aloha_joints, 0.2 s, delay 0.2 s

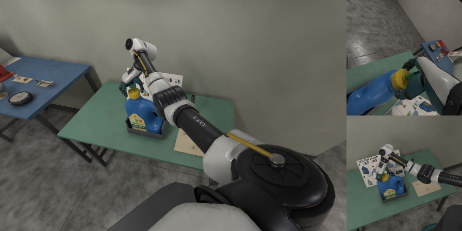R joints 66 9 43 40 -98 -70, 643 -219 326, 0 0 -100, 31 95 0, 69, tips 15 5 125, 24 89 126, 6 89 126, -10 40 66, -21 39 59. Torso joints 405. Base. Head -36 49. Camera 61 -50 804, 52 -39 -76, -59 -81 1
[1.155, 0.152, 0.747, 0.700, -1.718, -1.225, 0.72, 0.015, 0.005, 0.125, 0.024, 0.089, 0.126, 0.006, 0.089, 0.126, -0.010, 0.040, 0.066, -0.021, 0.039, 0.059, 0.405, 0.000, 0.000, 0.000, -0.634, 0.855]

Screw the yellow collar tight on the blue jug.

[1.162, 0.151, 0.738, 0.698, -1.716, -1.225, 0.70, 0.015, 0.007, 0.125, 0.024, 0.087, 0.126, 0.006, 0.086, 0.126, -0.010, 0.040, 0.066, -0.022, 0.039, 0.059, 0.405, 0.000, 0.000, 0.001, -0.634, 0.855]
